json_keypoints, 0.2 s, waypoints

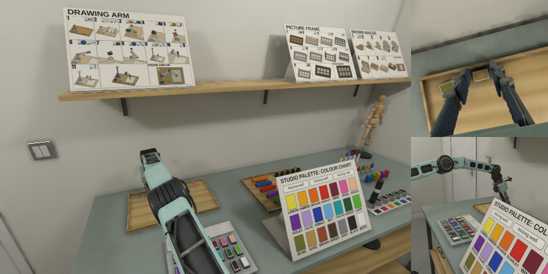R 843 112 40, 43 0 -90, 2 -100 1, 39. Base. Camera 8 105 666, 87 -30 -39, -33 -95 0
{"arm": {"points": [791.2, 111.3, 148.3, 842.0, 141.3, 39.7, 843.1, 82.1, 40.1]}, "base": [0.0, 0.0, 0.000]}

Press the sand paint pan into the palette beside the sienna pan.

{"arm": {"points": [791.3, 111.2, 148.4, 842.1, 139.2, 39.8, 843.2, 84.0, 40.1]}}
